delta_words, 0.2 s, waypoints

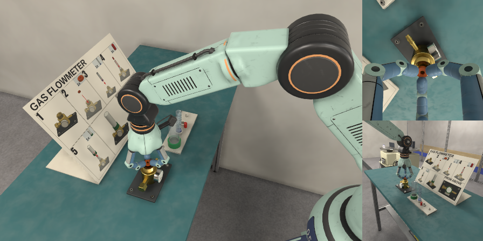R -95 623 472, -1 100 0, 15 0 -99, 14, tips 0 -16 132, 13 7 132, -13 6 132. Camera 704, 0 69 72, 100 0 0

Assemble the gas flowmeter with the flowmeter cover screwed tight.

R down 5 near 1 tipaway 0 close 14t500502498i497497498m503498498
